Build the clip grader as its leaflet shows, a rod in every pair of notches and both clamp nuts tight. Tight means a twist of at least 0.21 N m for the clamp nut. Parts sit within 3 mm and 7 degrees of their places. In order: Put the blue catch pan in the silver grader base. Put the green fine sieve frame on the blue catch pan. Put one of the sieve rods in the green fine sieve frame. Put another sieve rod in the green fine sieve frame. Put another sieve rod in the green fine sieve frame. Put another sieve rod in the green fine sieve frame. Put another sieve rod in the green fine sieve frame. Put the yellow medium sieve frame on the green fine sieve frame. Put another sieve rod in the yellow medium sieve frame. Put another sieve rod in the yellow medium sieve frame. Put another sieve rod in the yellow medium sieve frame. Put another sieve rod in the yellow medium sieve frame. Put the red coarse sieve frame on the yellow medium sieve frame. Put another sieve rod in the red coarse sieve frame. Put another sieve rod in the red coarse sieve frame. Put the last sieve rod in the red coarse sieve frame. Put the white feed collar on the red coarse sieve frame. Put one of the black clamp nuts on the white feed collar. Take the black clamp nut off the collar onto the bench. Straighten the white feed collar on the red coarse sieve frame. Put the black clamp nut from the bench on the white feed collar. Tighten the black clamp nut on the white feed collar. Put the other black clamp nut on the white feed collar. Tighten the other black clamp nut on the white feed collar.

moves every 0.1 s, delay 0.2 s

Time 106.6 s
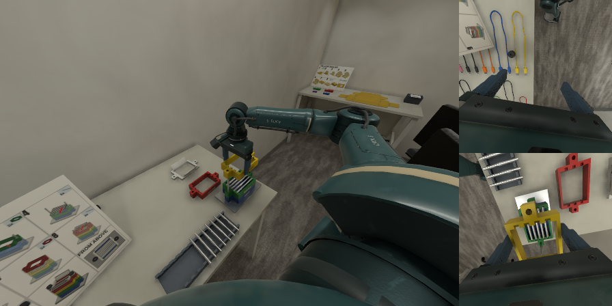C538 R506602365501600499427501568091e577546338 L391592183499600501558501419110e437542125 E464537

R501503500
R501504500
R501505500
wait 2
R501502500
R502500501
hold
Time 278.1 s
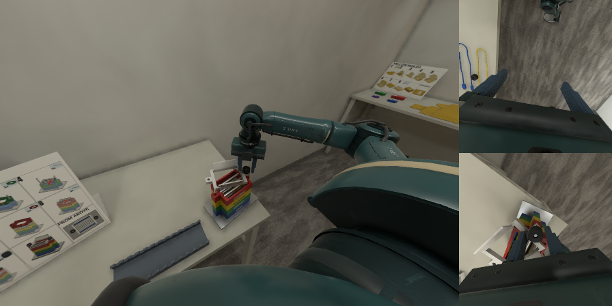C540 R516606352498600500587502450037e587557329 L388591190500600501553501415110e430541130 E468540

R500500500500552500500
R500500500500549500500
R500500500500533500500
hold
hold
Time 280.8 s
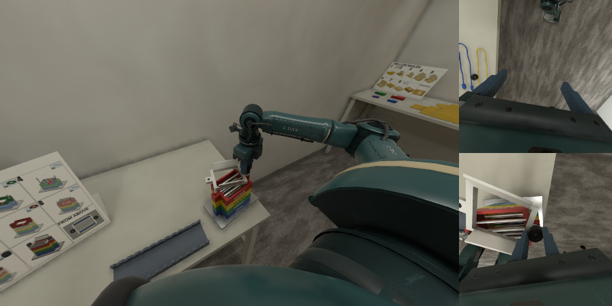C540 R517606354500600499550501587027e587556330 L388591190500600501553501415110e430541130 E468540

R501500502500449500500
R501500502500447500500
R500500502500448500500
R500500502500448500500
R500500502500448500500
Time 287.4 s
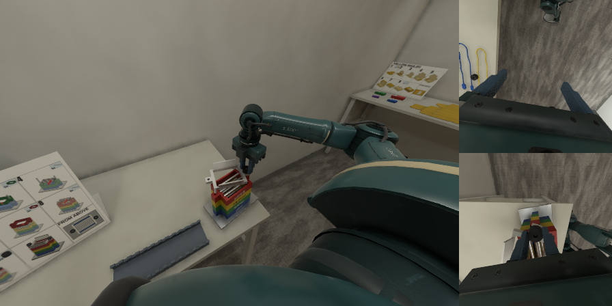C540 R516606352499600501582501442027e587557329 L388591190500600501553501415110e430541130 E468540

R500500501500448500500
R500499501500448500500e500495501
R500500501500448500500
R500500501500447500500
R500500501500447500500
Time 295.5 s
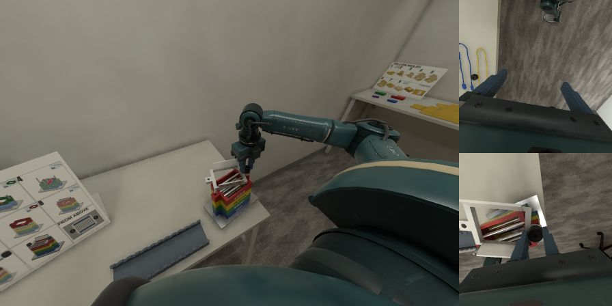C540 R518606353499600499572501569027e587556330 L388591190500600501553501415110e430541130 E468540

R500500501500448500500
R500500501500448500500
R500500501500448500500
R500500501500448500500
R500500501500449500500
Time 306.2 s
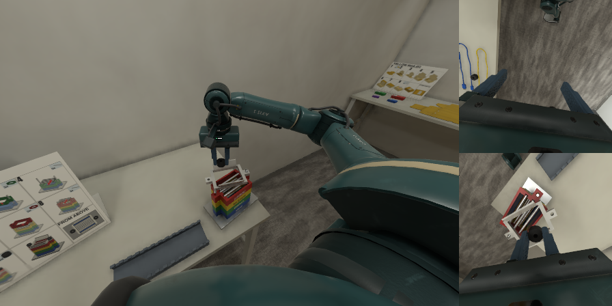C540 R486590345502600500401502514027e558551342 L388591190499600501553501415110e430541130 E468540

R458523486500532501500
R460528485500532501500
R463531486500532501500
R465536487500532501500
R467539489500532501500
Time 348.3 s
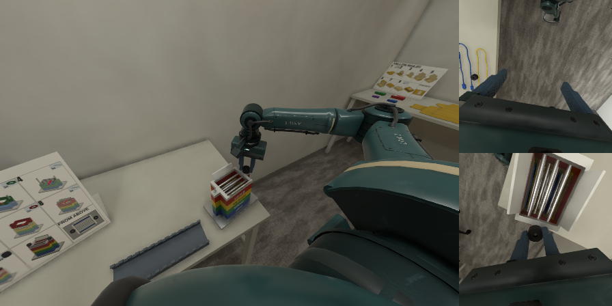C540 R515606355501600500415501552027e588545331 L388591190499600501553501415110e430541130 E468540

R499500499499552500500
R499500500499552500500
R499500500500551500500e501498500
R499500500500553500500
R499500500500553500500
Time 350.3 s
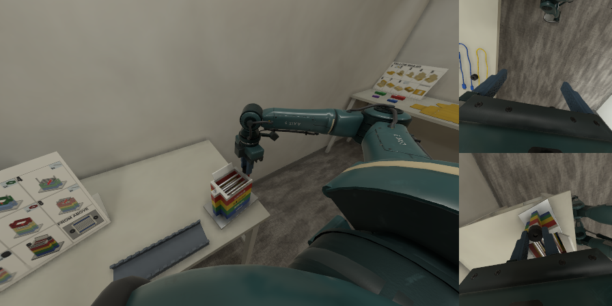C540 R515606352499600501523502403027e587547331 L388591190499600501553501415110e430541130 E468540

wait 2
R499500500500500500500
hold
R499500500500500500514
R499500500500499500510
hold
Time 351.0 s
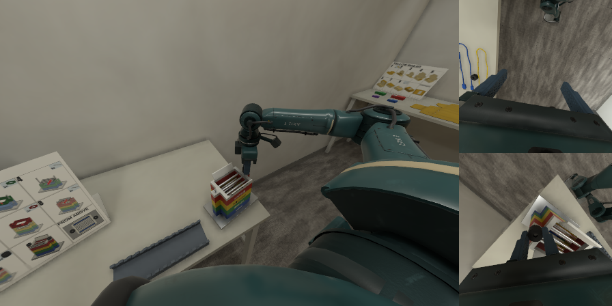C540 R515606352500600501495501400027e587547331 L388591190499600501553501415110e430541130 E468540

hold
hold
hold
hold
R501500500
R501500500500497500500
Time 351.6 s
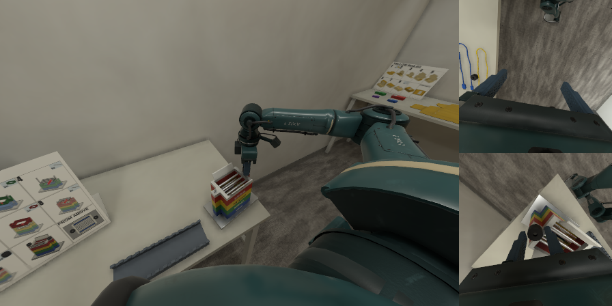C540 R514606352500600501496501400037e587547331 L388591190500600501553501415110e430541130 E468540

R501500500500478500500
R500500500500458500500
R500500500500450500500e501496500
R500500500500449500500
R500500500500448500500
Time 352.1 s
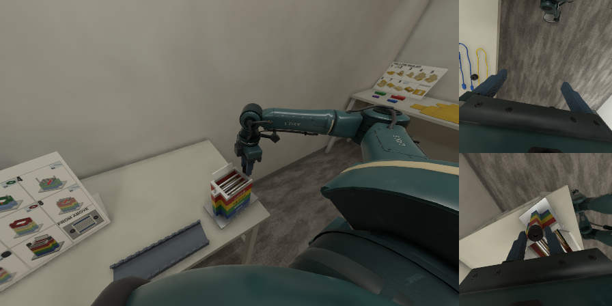C540 R516606351499600501554501416037e587547331 L388591190500600501553501415110e430542130 E468540

R499501500500448501500
R499500501500448501500
R500500501501448500500
R500500500501448500500
R499500499500448500500
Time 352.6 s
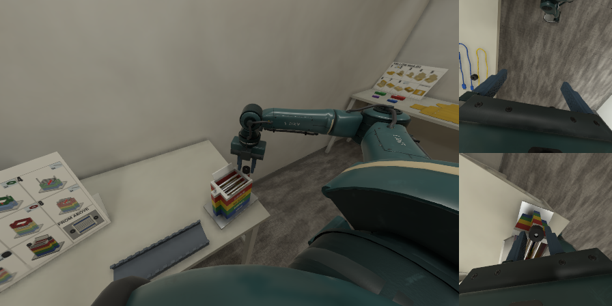C540 R517606352498600500599502489037e587547331 L388591190500600501553501415110e430541130 E468540

R500500500500448500500e499496501
R500500500500448500500
R500500500500447500500
R500501499500448500500
R500500500501449500500
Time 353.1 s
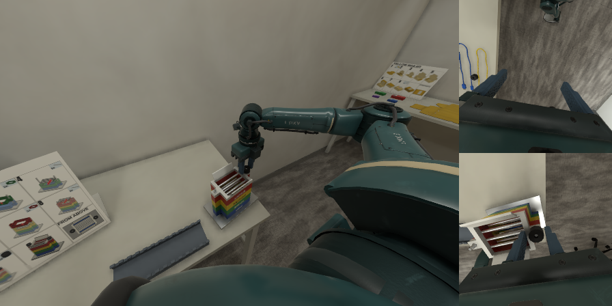C540 R517606354499600498564502577037e587546331 L388591190499600501553501415110e430541130 E468540

R500499500500449501500
R501500500500448500500
R501500500500448500500e500498500
R500500500500448500500
R500500500500448500500
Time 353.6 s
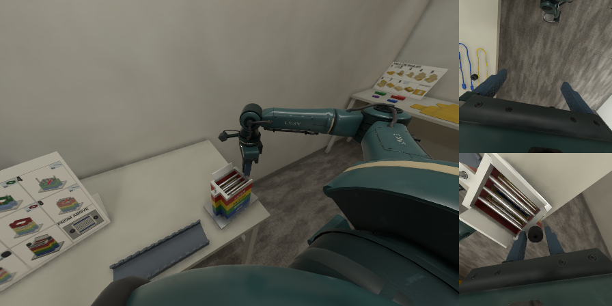C540 R516606355501600499472502596037e587546331 L388591190500600501553501415110e430541130 E468540

R500501500500448500500
R500500500500449500500
R500500501500449500500e499496501
R500500500500448500500
R500500500500448501500
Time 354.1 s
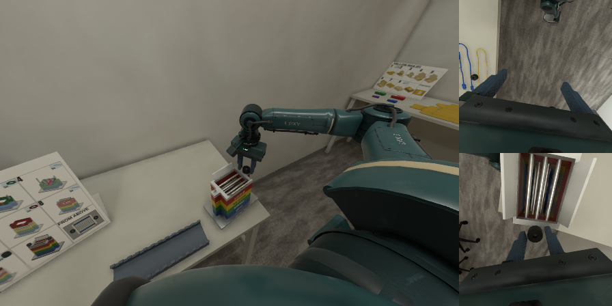C540 R515606355501600500405501531037e587545331 L388591190500600501553501415110e430541130 E468540

R500500500500448500500
R500500500501448500500
R500500500501452500500
R500500500500471500500
R500500500500490500500
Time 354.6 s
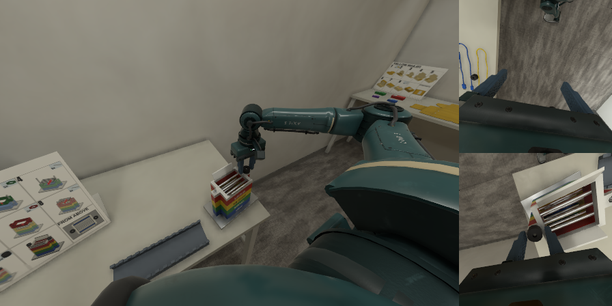C540 R514606353500600501421501439037e587545331 L388591190500600501553501415110e430541130 E468540

hold
R500500500500500500500
hold
R500500500500500500487
hold
hold
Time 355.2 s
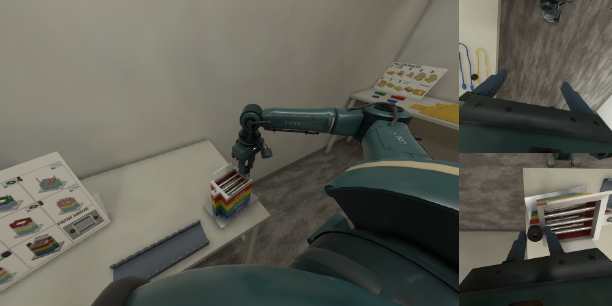C540 R514606353500600501427501432029e587545331 L388591190500600501553501415110e430541130 E468540

hold
R499500500500504500500
R499500499499522500496
R499500499499541500500e501498500
R499500499499550500500
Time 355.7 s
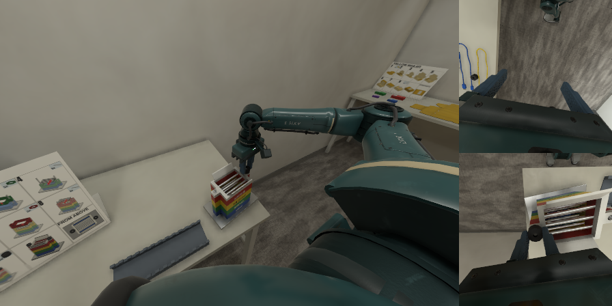C540 R514606354501600501413501451027e587546331 L388591190499600501553501415110e430541130 E468540

R499500499499552500500
R499500499500552500500
R499500499500552500500
R498500499500553501500
R498500499500552501500e501497500
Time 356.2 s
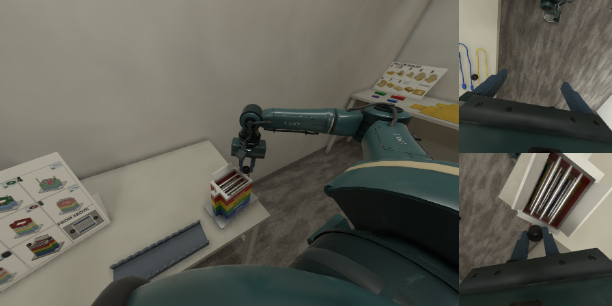C540 R515606355502600500406501535027e587546331 L388591190499600501553501415110e430541130 E468540

R498500499499552501500
R498500499500553501500
R498500499500553501500
R497500500500553501500
R497500500500552501500
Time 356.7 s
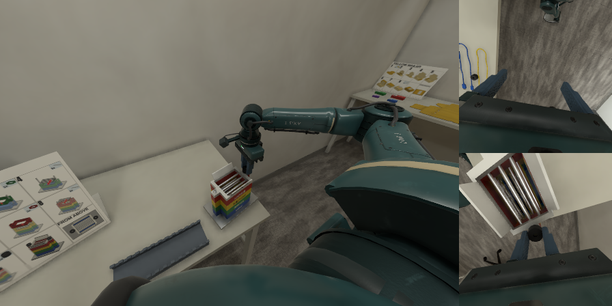C540 R517606355501600499486501599027e587545331 L388591190499600501553501415110e430541130 E468540

R497500500500552501500
R497500500500552501500
R497500500500552501500e498498501
R498500500500552501500
R498500501500552501500
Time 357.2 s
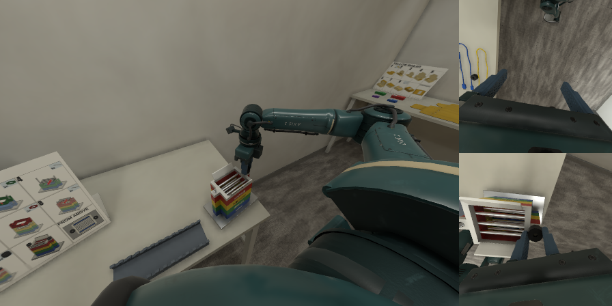C540 R518606353499600499568501574027e587546331 L388591190499600501553501415110e430541130 E468540

R498500501500553501500
R498500501500553501500
R498500501500553501500
R499500501500552501500
R499500501500552500500e501499500
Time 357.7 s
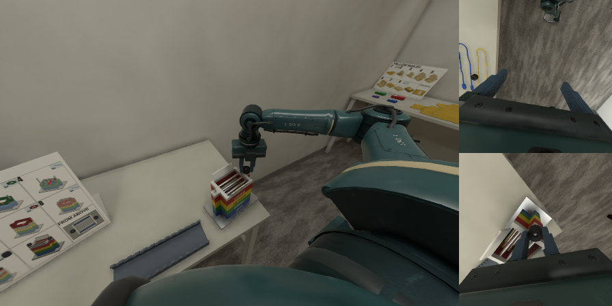C540 R517606352499600500599501484027e587547331 L388591190500600501553501415110e430541130 E468540

R499500501500552500500
R500500501500552500500
R500500501500552500500
R500500500500552500500
R500500500500548500500e501497500
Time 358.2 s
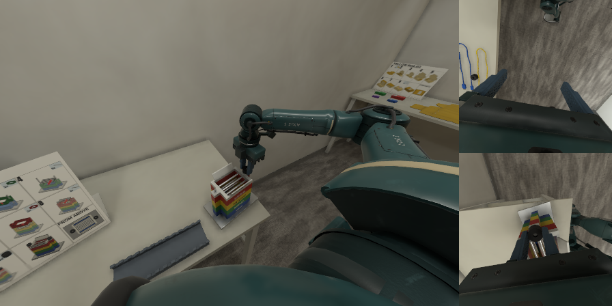C540 R515606351499600501542501409027e587547331 L388591190500600501553501415110e430541130 E468540

R500500500500530500500
R500500500500511500500
hold
hold
R500500500500500500514
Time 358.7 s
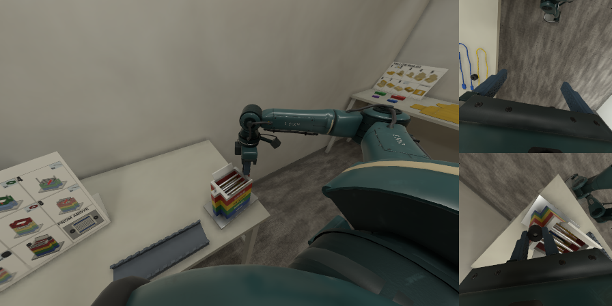C540 R514606352500600501496501400027e587547331 L388591190500600501553501415110e430541130 E468540

R500500500500500500510
hold
hold
R500500500500496500500
R500500500500478500500
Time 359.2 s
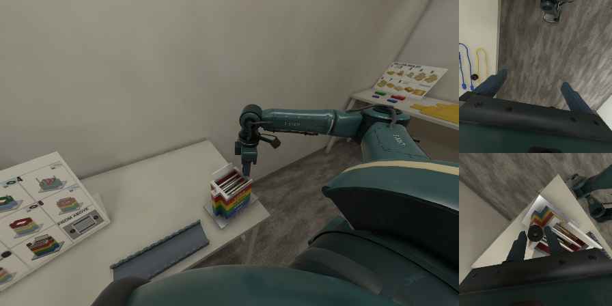C540 R514606352500600501496501400037e587547331 L388591190500600501553501415110e430541130 E468540

R500500500500459500500
R500500500500450500500
R500500500500449500500
R500500500500448500500
R499500500500448500500
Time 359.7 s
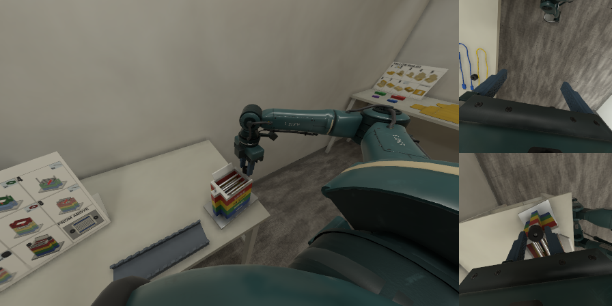C540 R516606351499600501563501422037e587547331 L388591190500600501553501415110e430541130 E468540

R500500500500448500500e501497500
R501500500500449500500
R500500500500448501500
R500500500500448501500
R500500500501448500500
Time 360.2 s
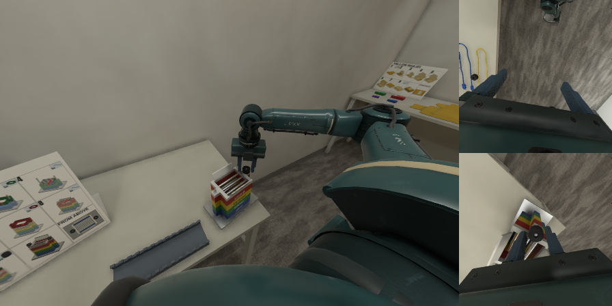C540 R517606352498600499598502518037e587546331 L388591190500600501553501415110e430541130 E468540

R500500500501448500500
R500500500500448500500e499495501
R500500500500448500500
R500499500500448500500
R500500500500448500500
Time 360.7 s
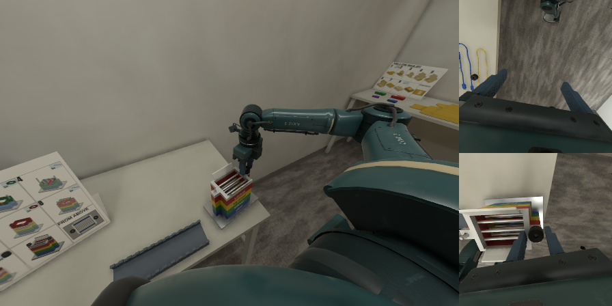C540 R517606354499600499548502588037e587545331 L388591190500600501553501415110e430541130 E468540

R500500500500447500500
R500500500500448500500
R500500500500448500500
R500500500500448500500
R500500500500448500500
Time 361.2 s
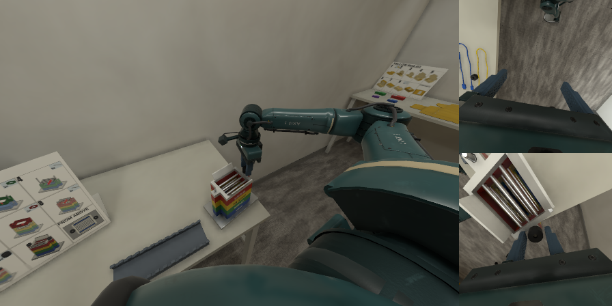C540 R516606355501600499454502589037e587546331 L388591190500600501553501415110e430541130 E468540

R500500500500448500500e501497500
R500500500500448501500
R500500500500448501500
R500500500500449500500
R500500500501448500500
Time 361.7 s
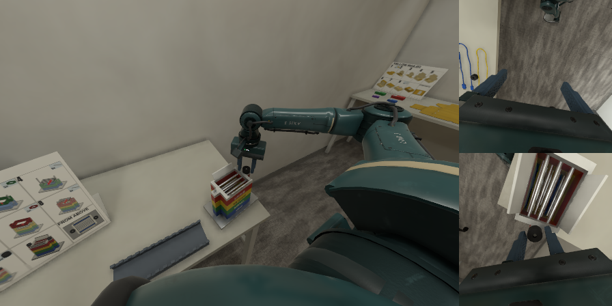C540 R514606354501600500401501511037e587545331 L388591190500600501553501415110e430541130 E468540

R500500500501448500500
R500500500500451500500e501497500
R500500500500470500500
hold
hold
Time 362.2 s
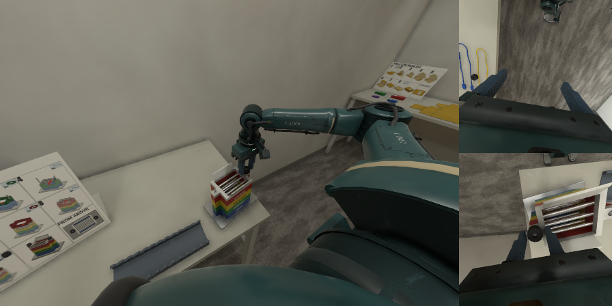C540 R514606353500600501426501433037e587545331 L388591190500600501553501415110e430541130 E468540

hold
R500500500500500500487
hold
hold
hold
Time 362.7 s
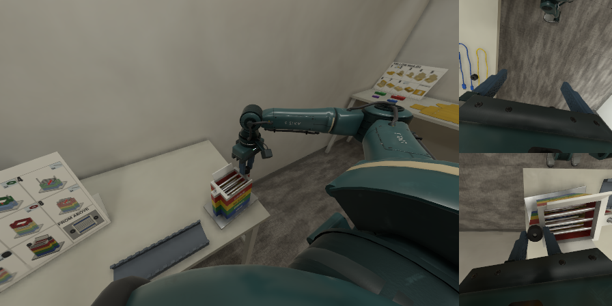C540 R514606353500600501427501432028e587545331 L388591190500600501553501415110e430541130 E468540

R500500499500512500500
R500500499500533500496
R500500499499548500500
R499500499499553500500
R499500499499553500500
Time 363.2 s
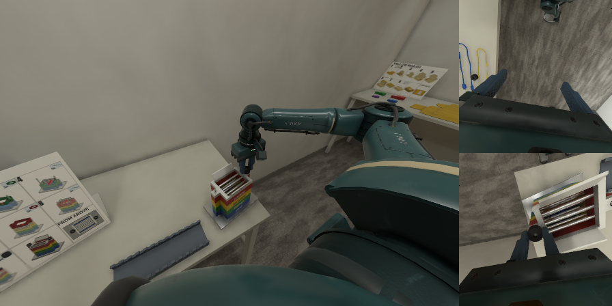C540 R514606354501600501405501467027e587545331 L388591190500600501553501415110e430541130 E468540

R499500499499554500500e501499500
R499500499499554500500
R499500499499553500500
R499501500499552500500
R499501500500553500500
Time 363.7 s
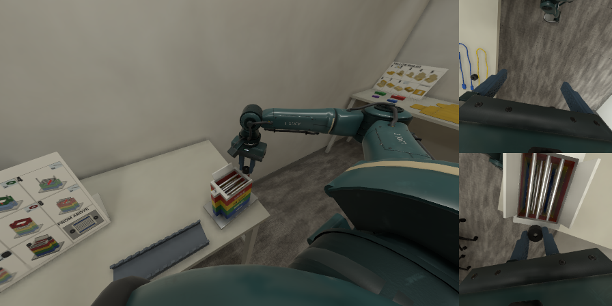C540 R516606355501600499428501569027e587546331 L388591190499600501553501415110e430541130 E468540

R499501500500553500500e501498500
R499501500500553500500
R499500500500553500500
R499500500500553501500
R498500500500554501500
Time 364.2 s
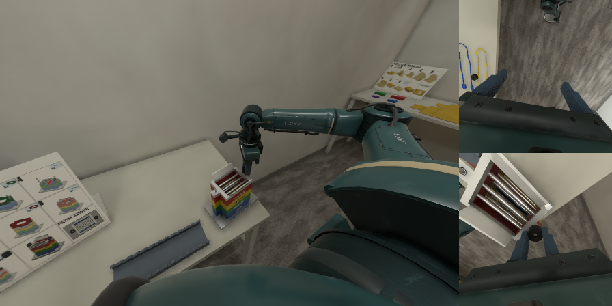C540 R517606354500600499519501598027e587546331 L388591190499600501553501415110e430541130 E468540

R499500501500553500500
R498500501500553500500
R498500501500553500500e499498501
R498500501500553501500
R498501501500553501500
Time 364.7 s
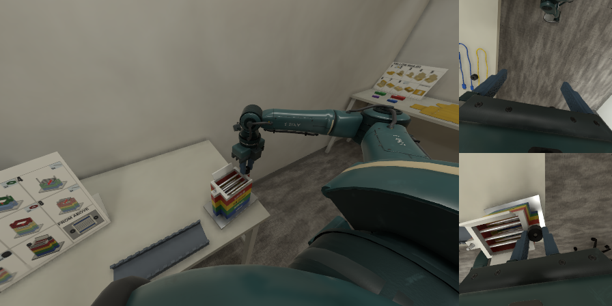C540 R517606353499600499589501546027e587546331 L388591190499600501553501415110e430541130 E468540

R498501501500541501500
R498501501500520500500
hold
hold
R499500501500509501500
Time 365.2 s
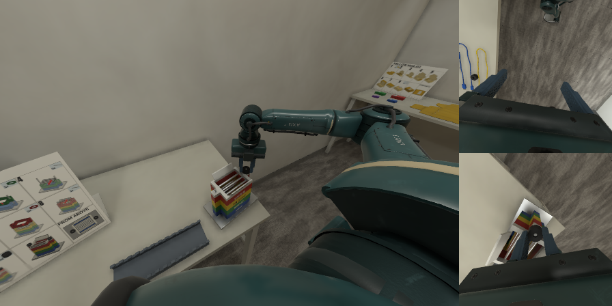C540 R517607352499600500600501490027e587547331 L388591190499600501553501415110e430541130 E468540

R499500501500517501500
R499500501500520501500
R499500501500521501500
R499500501500522500500
R499500501500521500500
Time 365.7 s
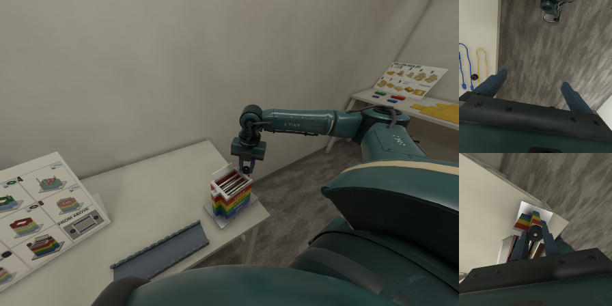C540 R517607352498600500593501463027e587547331 L388591190499600501553501415110e430541130 E468540

R499500501500521500500
R499500501500522500500e501498500
R499500500500522500500
R499500500500522500500
R499500500500522501500
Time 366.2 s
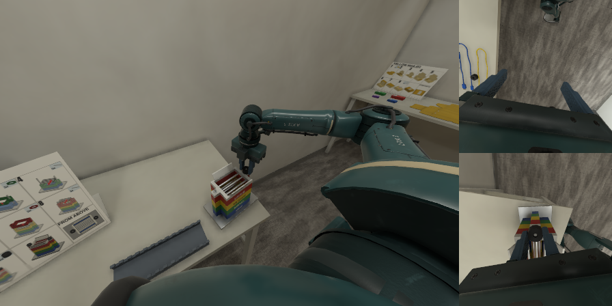C540 R516607351499600500572501431028e587547331 L388591190499600501553501415110e430541130 E468540

R500500501500522501500
R500500501500522500500
R500500501500520499500
R499500501500513500500
hold
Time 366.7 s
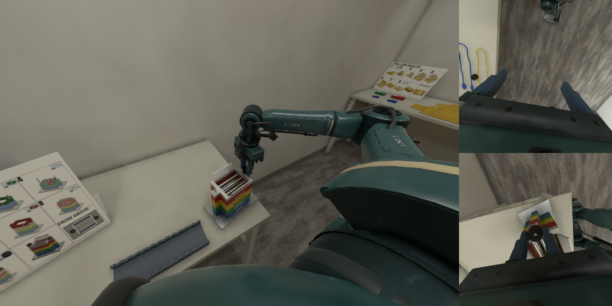C540 R515607351499600501539501408029e587547331 L388591190500600501553501415110e430541130 E468540

hold
hold
hold
hold
hold
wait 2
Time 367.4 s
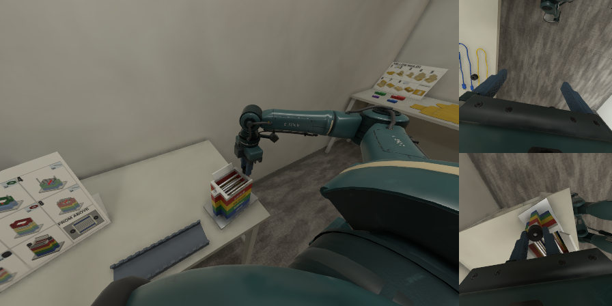C540 R515607352499600501536501407029e587548331 L388591190500600501553501415110e430541130 E468540

hold
hold
hold
hold
hold
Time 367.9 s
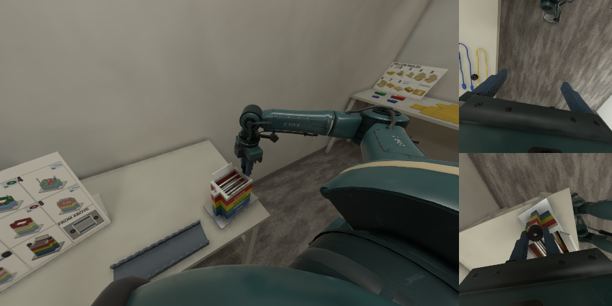C540 R515607352499600501536501407029e587548331 L388591190500600501553501415110e430541130 E468540

hold
hold
hold
hold
hold
